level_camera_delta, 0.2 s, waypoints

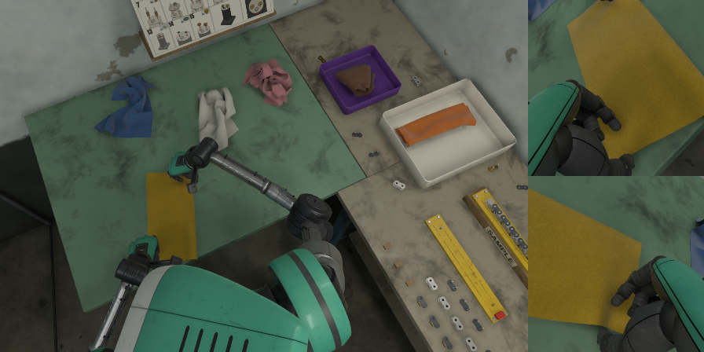R -248 1204 497, 11 99 -1, -98 11 17, 17, tips 15 24 124, 15 70 125, 7 43 74, -10 40 66, -21 39 60. L -318 1203 250, 2 99 -13, 17 -14 -98, 17, tips 15 -24 124, 15 -69 126, 6 -43 74, -10 -40 66, -22 -39 60. Base. Camera 2042, 0 92 39, 100 0 0

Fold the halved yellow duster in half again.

R490501495500488500501t500501500i499501501m500500500r500500499l500500500 L522501488499487500499t500500500i500500500m500500500r500500500l500500500 B500500500
